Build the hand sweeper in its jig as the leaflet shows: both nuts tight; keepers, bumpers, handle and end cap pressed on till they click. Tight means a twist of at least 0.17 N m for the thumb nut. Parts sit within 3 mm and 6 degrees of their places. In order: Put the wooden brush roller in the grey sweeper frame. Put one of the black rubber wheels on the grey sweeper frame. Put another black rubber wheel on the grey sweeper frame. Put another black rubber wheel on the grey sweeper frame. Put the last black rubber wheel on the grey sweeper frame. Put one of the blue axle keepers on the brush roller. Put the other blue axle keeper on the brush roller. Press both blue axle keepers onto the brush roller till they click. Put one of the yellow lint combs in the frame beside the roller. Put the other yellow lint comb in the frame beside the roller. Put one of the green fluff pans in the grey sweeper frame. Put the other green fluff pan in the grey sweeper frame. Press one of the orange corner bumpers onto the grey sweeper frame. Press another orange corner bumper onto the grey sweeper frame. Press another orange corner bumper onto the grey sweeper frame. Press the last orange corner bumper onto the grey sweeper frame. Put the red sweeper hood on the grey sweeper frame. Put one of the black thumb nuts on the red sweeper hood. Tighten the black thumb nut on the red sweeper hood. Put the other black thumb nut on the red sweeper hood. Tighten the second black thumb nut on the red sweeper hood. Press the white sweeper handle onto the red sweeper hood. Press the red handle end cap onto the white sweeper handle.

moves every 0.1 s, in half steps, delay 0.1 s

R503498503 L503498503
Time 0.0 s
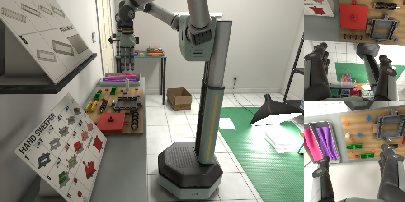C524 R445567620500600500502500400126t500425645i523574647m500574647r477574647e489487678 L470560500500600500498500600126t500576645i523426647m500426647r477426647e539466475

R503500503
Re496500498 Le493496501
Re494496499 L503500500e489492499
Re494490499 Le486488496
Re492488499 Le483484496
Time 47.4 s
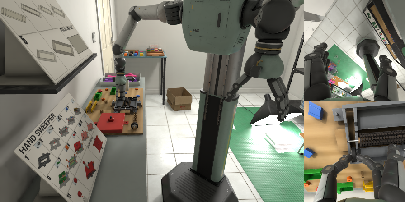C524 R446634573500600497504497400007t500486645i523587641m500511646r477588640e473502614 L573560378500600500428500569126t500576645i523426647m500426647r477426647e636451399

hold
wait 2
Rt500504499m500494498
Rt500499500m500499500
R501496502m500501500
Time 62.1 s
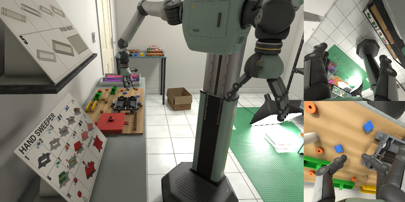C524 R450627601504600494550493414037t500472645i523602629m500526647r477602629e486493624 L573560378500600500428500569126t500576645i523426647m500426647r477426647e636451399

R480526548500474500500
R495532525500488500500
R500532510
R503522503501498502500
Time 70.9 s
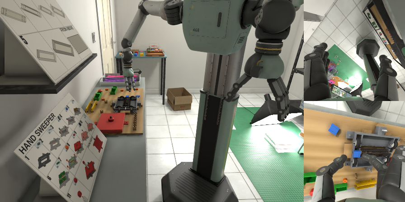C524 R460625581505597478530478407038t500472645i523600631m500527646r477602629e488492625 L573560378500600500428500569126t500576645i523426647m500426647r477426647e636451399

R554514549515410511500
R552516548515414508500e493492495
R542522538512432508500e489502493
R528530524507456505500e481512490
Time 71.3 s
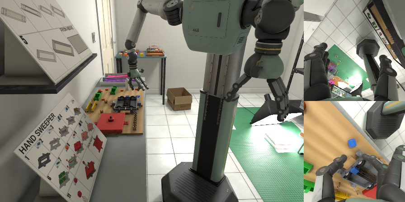C524 R470628592508599493581490442038t500472645i523600631m500527646r477602629e487489624 L573560378500600500428500569126t500576645i523426647m500426647r477426647e636451399

R515532511504478502500e477520488
R505532503
R500524500
R501510502500500500500
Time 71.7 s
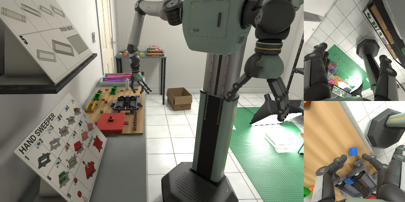C524 R473635594507600497589492454038t500472645i523600631m500527646r477602629e482493622 L573560378500600500428500569126t500576645i523426647m500426647r477426647e635451399

R504500502
hold
hold
hold
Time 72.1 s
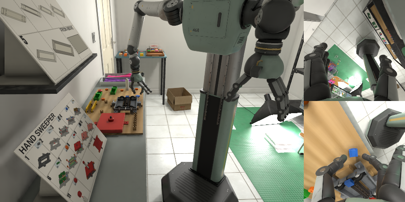C524 R473636594507600497589492455038t500472645i523600631m500527646r477602629e481494621 L573560378500600500428500569126t500576645i523426647m500426647r477426647e636451399

hold
hold
hold
R501512502t500502500i500502498m500499500
R500526500t500505500m500496500
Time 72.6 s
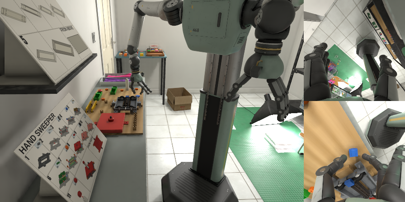C524 R473636594507600497589492454038t500472645i523600631m500527646r477602629e481494621 L573560378500600500428500569126t500576645i523426647m500426647r477426647e636451399

R499528498t500505500
R500520500t500505500m500496500
Rt500505500m500496500
Rt500505500m500496500
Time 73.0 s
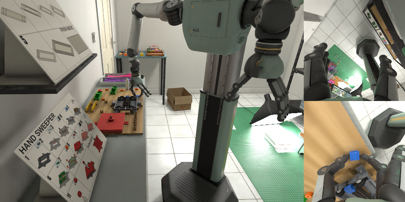C524 R472641594507600497589492454030t500476645i523600632m500524646r477602629e477497618 L573560378500600500428500569126t500576645i523426647m500426647r477426647e636451399

Rt500505500m500496500
Rt500505500m500496500
Rt500501500m500499500
Rt500503499i500502498m500494498r500498502
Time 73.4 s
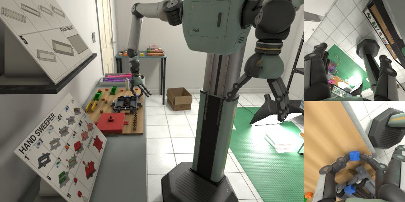C524 R472641594507600497589492454023t500480645i523600632m500520647r477602629e477497618 L573560378500600500428500569126t500576645i523426647m500426647r477426647e636451399

Rt500506498i500498502m500490497r500495504
R503498500i500495504r500494505
R503482497t500507498i500493505r500494505
R502464496500498500500i500493505m500491497r500494505
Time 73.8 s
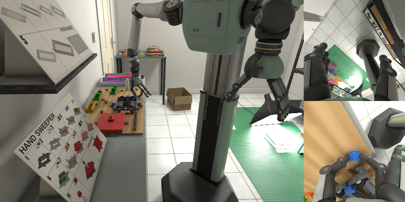C524 R473641594507600497589492454021t500480645i523597634m500519646r477599632e477497618 L573560378500600500428500569126t500576645i523426647m500426647r477426647e636451399

R501456494500492500500i500493504r500493505
R499458486502484499500i500493504r500493504
R493464470502468496500i500493504r500493504
R486470449505452493500i500493504r500493504
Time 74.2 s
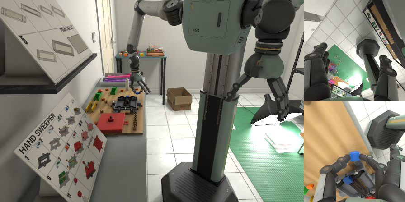C524 R472633592508600497591492460021t500481645i523588640m500519646r477591638e482492621 L573560378500600500428500569126t500576645i523426647m500426647r477426647e636451399

R479480424507428489500i500493504r500493504
R475486404508410488500
R475488398508402488500r500494503
R477488397508400488500r500494503
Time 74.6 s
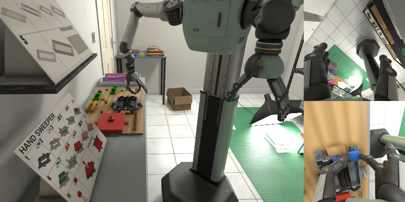C524 R468628577513599507599486509021t500481645i523581644m500519646r477583642e473498615 L573560378500600500428500569126t500576645i523426647m500426647r477426647e635451399

R477490397508402488500
R476490395510402487500e428564391
R474490397510402487500e435554380
R474490400508404488500e443536375
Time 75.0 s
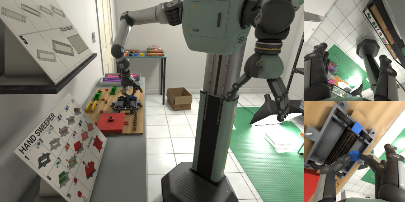C524 R463626555512597523565475572021t500481645i523580645m500519646r477578645e459512596 L573560378500600500428500569126t500576645i523426647m500426647r477426647e636451399

R483498413507416489500e454516382
R485504429506430492500e463500390
R492514460505454496500e476492418
R499522480502476499500
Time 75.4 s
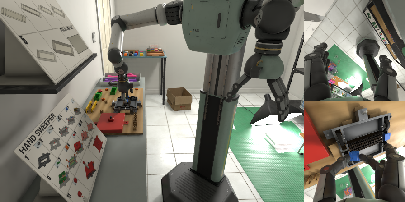C524 R458626536502595532507468594021t500481645i523580645m500519646r477578645e449516571 L573560378500600500428500569126t500576645i523426647m500426647r477426647e636451399

R502530493
R503530500
R501518502
R501504502500500500500
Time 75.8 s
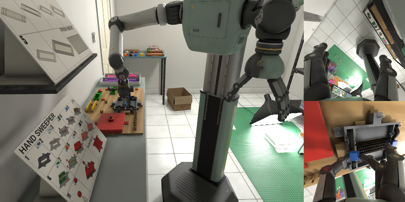C524 R457632533499594533497467594021t500481645i523580645m500519646r477578645e448518564 L573560378500600500428500569126t500576645i523426647m500426647r477426647e636451399

hold
hold
hold
hold
hold
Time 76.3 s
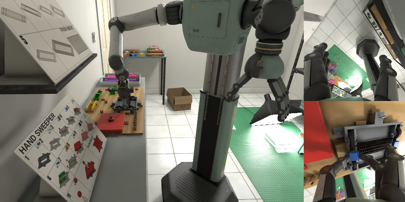C524 R457632533499594533497467594021t500481645i523580645m500519646r477578645e448518564 L573560378500600500428500569126t500576645i523426647m500426647r477426647e636451399

R501502502
R502504499499500498500
R502504499
R502504499
R503504497
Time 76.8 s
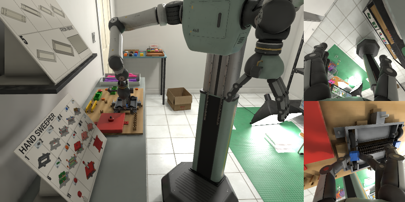C524 R457633533500594533496467594021t500481645i523580645m500519646r477578645e448518563 L573560378500600500428500569126t500576645i523426647m500426647r477426647e636451399

hold
R502500499
R502498499
hold
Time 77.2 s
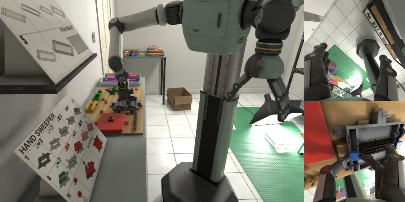C524 R458634532500594533497467594021t500481645i523580645m500519646r477578645e448519563 L573560378500600500428500569126t500576645i523426647m500426647r477426647e636451399

hold
hold
Rt500503499m500495499
Rt500499500m500499500
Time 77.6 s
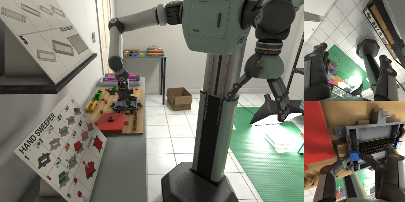C524 R458634532500594533497467594021t500481645i523580645m500520646r477578645e448519563 L573560378500600500428500569126t500576645i523426647m500426647r477426647e636451399

Rm500501500
Rt500499500
Rt500499500m500501500
Rt500498500
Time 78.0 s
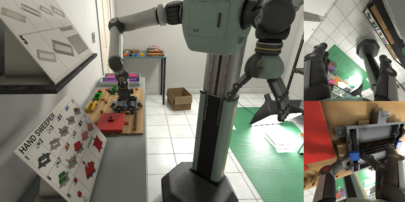C524 R458634532500594533496467594024t500480645i523580645m500522647r477578645e448519563 L573560378500600500428500569126t500576645i523426647m500426647r477426647e636451399

Rt500495500i500501499m500505500r500502499
Rt500492500i500512493m500507500r500512494
R501498502i500514492r500514492
Ri500514492m500502500r500514492
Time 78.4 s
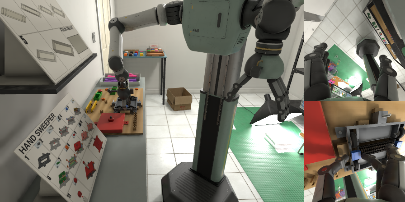C524 R458634532500594533496467594034t500475645i523585642m500526647r477584642e448519563 L573560378500600500428500569126t500576645i523426647m500426647r477426647e636451399

Ri500512491m500499500r500513491
Rr500512491
Ri500504497
Ri500504497r500505496
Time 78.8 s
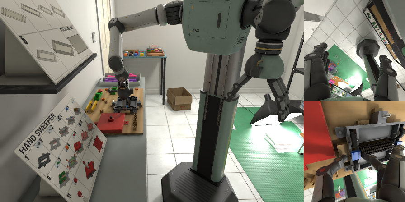C524 R458634532500594533496467594038t500472645i523596635m500527647r477599632e448519563 L573560378500600500428500569126t500576645i523426647m500426647r477426647e636451399

R500496500
R502496499i500504496r500501499
R502488499
R502476496i500504496
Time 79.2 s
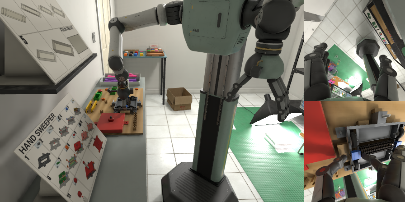C524 R458633532500594533496467594037t500472645i523599632m500527647r477602630e448519563 L573560378500600500428500569126t500576645i523426647m500426647r477426647e636451399

R501468494i500504496
R500470497i500504496e496480498
R502478499e496482495
Re498492494
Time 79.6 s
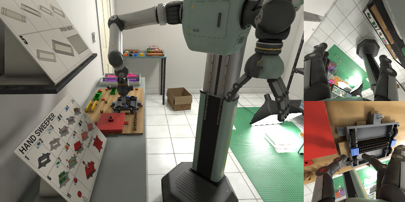C524 R457627530499595533496467594037t500472645i523599632m500527647r477602629e447516563 L573560378500600500428500569126t500576645i523426647m500426647r477426647e636451399

hold
hold
Ri500504496
R502496512496500501500t500497500m500503500
R502492527490500500500t500493500m500507500
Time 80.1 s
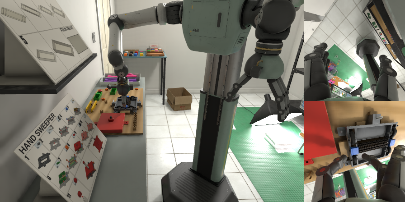C524 R457627530500594533497467594037t500472645i523598633m500527647r477602629e447514563 L573560378500600500428500569126t500576645i523426647m500426647r477426647e636451399

R499486552479500499500t500490500m500510500
R496480576470500499500t500488500i500504496m500511500
R496478589466500500500t500488500m500512500
R498484585467500501500t500487500m500512500
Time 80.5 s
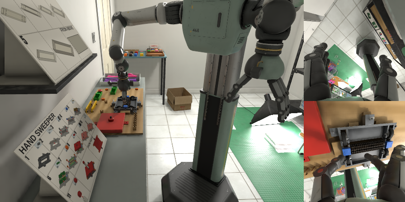C524 R457624540500598520496480598054t500464645i523598633m500535647r477602629e453510585 L573560378500600500428500569126t500576645i523426647m500426647r477426647e636451399

R501498564474500500500t500487500i500504496m500512500
R502514537484500500500t500487500m500512500
R501526514493500501500t500487500m500512500
R501530504497500500500t500487500m500512500
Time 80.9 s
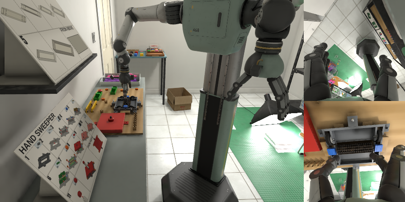C524 R456624554500600501496499600082t500450645i523598633m500549647r477602629e467504609 L573560379500600500428500569126t500576645i523426647m500426647r477426647e636451399

R501522502t500486499i500504496m500512499
Rt500487499m500512499
R504500502t500489500m500512500
Rt500492501m500511500
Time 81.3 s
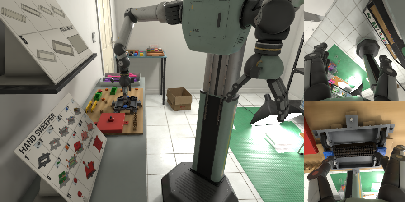C524 R456629554500600500496500600110t500436645i523598634m500563647r477602629e467505608 L572560378500600500428500569126t500576645i523426647m500426647r477426647e636451399

Ri500504496
Rt500495500
hold
Rt500497499
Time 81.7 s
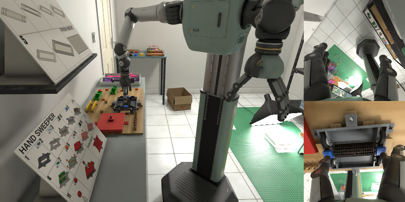C524 R456629554500600500496500600126t500427646i523597634m500574647r477602629e467505607 L573560378500600500428500569126t500576645i523426647m500426647r477426647e636451399

hold
Ri500504497
hold
hold
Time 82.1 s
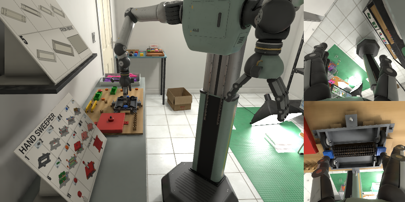C524 R456629554500600500496500600126t500425645i523598633m500574647r477602629e467505608 L573560378500600500428500569126t500576645i523426647m500426647r477426647e636451399

Ri500504496
hold
Ri500504497
hold
hold
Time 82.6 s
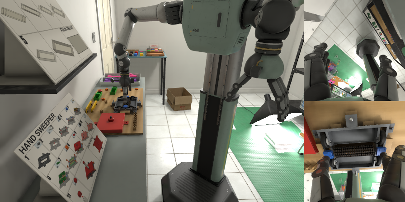C524 R456629554500600500496500600126t500425645i523600631m500574647r477602629e467505608 L573560378500600500428500569126t500576645i523426647m500426647r477426647e636451399

R504504502i500501499
R505508503
R504510505
R503510503
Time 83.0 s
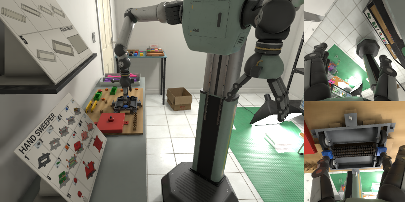C524 R457630554500600500496500600126t500425645i523603629m500574647r477602629e466505607 L573560378500600500428500569126t500576645i523426647m500426647r477426647e636451399

R504510502
R504510502
R503508500
R502508499
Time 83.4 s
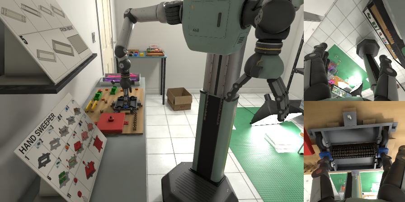C524 R457632555500600500496500600126t500424645i523602629m500575646r477602629e465506606 L573560378500600500428500569126t500576645i523426647m500426647r477426647e636451399

hold
Rm500498501
hold
Rm500497501
hold
Rm500496501
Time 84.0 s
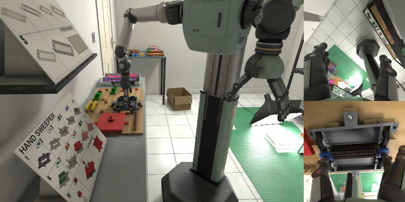C524 R457633555500600500496500600126t500424645i523602629m500576646r477602629e465506606 L573560378500600500428500569126t500576645i523426647m500426647r477426647e636451399

R501504502t500502500m500495501
R501494502t500506500m500493501
R501482502t500509500m500490501
R500468500t500511500m500489500
R500456500500502500500t500511500m500489500
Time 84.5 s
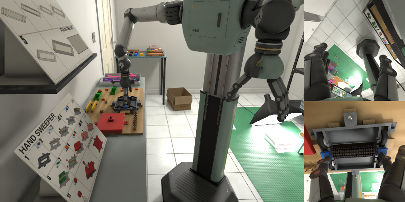C524 R457630555500600500496500600119t500431645i523602629m500567647r477602629e466506607 L573560378500600500428500569126t500576645i523426647m500426647r477426647e636451399

R493454501500510500500t500509500m500489500
R479462499500520500500t500507500m500489500
R448476494500544500500t500506500m500488500
R417494491500568500500t500506500m500488500
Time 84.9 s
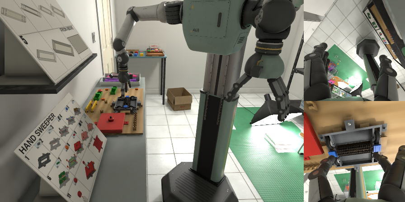C524 R453622554500600500508500600096t500441645i523602629m500554647r477602629e469503610 L573560378500600500428500569126t500576645i523426647m500426647r477426647e636451399

R399504485500586500500t500507500m500488500
R389506483500596500500t500508500m500488500
R383508480500600500500t500508500m500488500
R385510484501600502500t500509500m500488500e451512429
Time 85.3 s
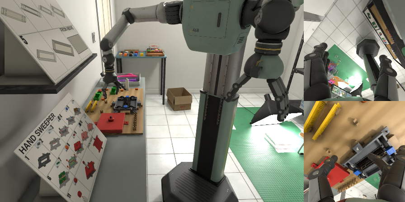C524 R430623551500600499568500573075t500448645i523602629m500540647r477602629e463505603 L572560378500600500428500569126t500576645i523426647m500426647r477426647e636451399

R391510484501594502500t500509500m500488500
R398508483501586502500t500509500m500488500
R431520489500562500500t500509500m500488500
R459528495500536503500t500509500m500488500
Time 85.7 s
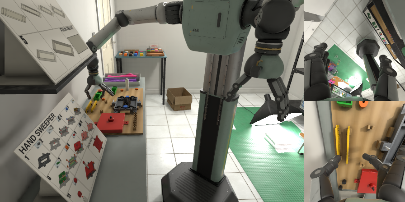C524 R407626547501600500599499515052t500457645i523602629m500527647r477602629e454509587 L573560378500600500428500569126t500576645i523426647m500426647r477426647e636451399

R484532500500516503500t500510500m500495500
R498528501501506502500t500511500m500495500
R503516503t500512500
Rt500513500
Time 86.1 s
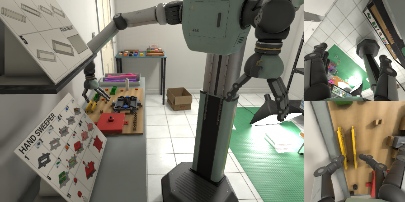C524 R403632546500600500600500504034t500467646i523602629m500518647r477602629e451513580 L573560378500600500428500569126t500576645i523426647m500426647r477426647e636451399

Rt500513499
Rt500508497i500498501m500487495r500498502
Rt500502500i500500499m500499500r500501500
Rt500503500i500501499m500502500
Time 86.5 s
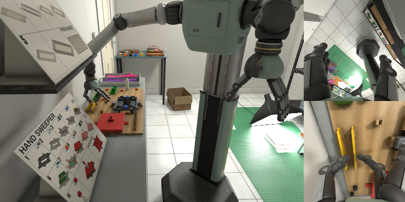C524 R403633546500600500600500504015t500480644i523601630m500512645r477602630e451513580 L573560378500600500428500569126t500576645i523426647m500426647r477426647e636451399

Rt500507498i500500501m500494497r500498501
Rt500516494i500498502m500479490r500495504
Rt500501500i500500501m500503501r500501499
Rt500497502i500501499
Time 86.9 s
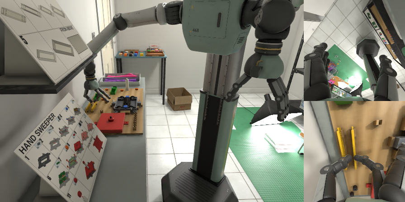C524 R403633547500600500600500504000t500487642i523601631m500502641r477597634e451513580 L573560378500600500428500569126t500576645i523426647m500426647r477426647e636451399

Rr500504496
Rr500504496
Rr500504496
R503504500t500503500m500497500r500505496
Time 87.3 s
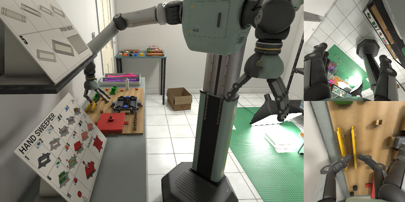C524 R403633547500600500600500504016t500483645i523602629m500516646r477598633e451513580 L573560378500600500428500569126t500576645i523426647m500426647r477426647e636451399

R503516500t500505500
R503522500m500496500
R503520500t500504500m500496500
R503512500t500504500m500496500
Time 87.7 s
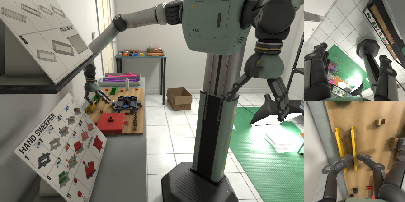C524 R404636547500600500600500504009t500486645i523602629m500513646r477602630e451515578 L573560378500600500428500569126t500576645i523426647m500426647r477426647e636451399

Rt500504500m500496500
Rt500504500m500496500
Rt500501499m500498499
Rt500504498i500497503m500493497r500498502
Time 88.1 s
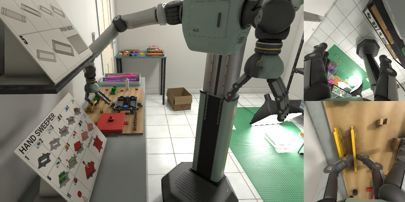C524 R404638546500600500600500504004t500489645i523602629m500510647r477603629e451516578 L573560378500600500428500569126t500576645i523426647m500426647r477426647e636451399

Rt500506497i500494505m500489495r500494505
R503488500
R503470500t500507497i500494505r500493505
R507456502i500494505r500494505
